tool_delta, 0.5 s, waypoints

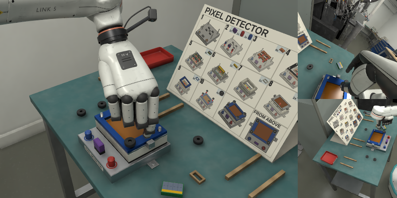R -25 478 561, 2 100 0, 42 0 -91, 23, tips 21 36 177, 21 98 178, 9 61 105, -14 57 94, -30 55 84. Base. Camera 611, -1 59 81, 100 2 0

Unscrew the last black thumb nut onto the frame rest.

R472499510500498518499t500500500i500500500m499500500r500500500l500500500 B500500500
